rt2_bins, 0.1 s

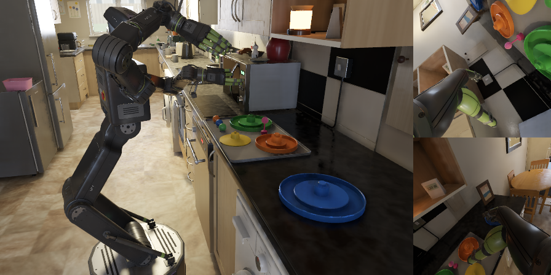R 293 -378 432, 79 6 -61, 8 -100 0, 96, tips 15 -12 123, 21 106 124, 4 106 125, -13 107 122, -28 104 102. L 527 -111 242, 100 5 -7, -5 100 2, 96, tips 15 12 123, 23 -106 124, 6 -106 125, -10 -40 66, -21 -39 59. Base. Camera -244 -1362 528, 41 83 -37, 89 -45 -1

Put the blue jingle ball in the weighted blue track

0 128 128 128 128 128 128 0 128 128 128 128 128 128 128 128 128 128 128 128 128 128 128 121 125 119 117 152 133 0 128 128 128 128 128 128 128 128 128 128 128 128 128 128 128 128 128 128
